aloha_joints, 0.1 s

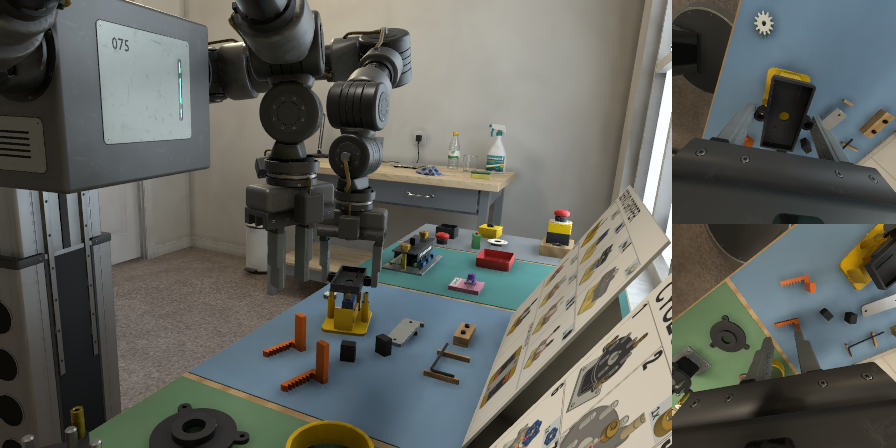R joints 108 14 -113 121 -65 6 -137, 422 -110 149, 0 0 -100, 46 89 0, 30. L joints 98 11 -114 110 -66 1 103, 450 92 85, -1 0 -100, 99 10 -1, 75. Torso joints 740. Base. Camera 654 -676 361, -28 93 -23, 95 30 4
[1.717, 0.198, -1.995, 1.917, -1.152, 0.011, 1.791, 0.68, 1.891, 0.246, -1.978, 2.119, -1.134, 0.101, -2.398, 0.27, 0.740, 0.000, 0.000, 0.000]

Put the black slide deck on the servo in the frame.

[1.701, 0.187, -2.000, 1.906, -1.148, -0.007, 1.794, 0.60, 1.891, 0.246, -1.978, 2.119, -1.134, 0.100, -2.398, 0.27, 0.740, 0.000, 0.000, 0.000]
